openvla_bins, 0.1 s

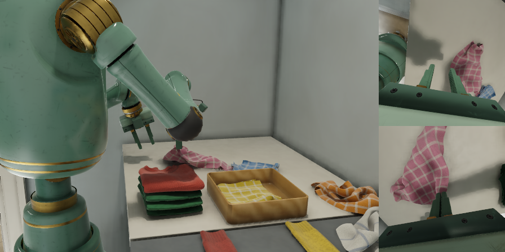R -35 65 1175, 2 96 28, 7 27 -96, 2. L -156 61 1233, 28 88 39, 93 -35 12, 36. Base. Camera 1222, 1 -97 -24

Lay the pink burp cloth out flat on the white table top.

129 122 129 130 135 129 0 128 128 128 128 128 128 84 128 128 128
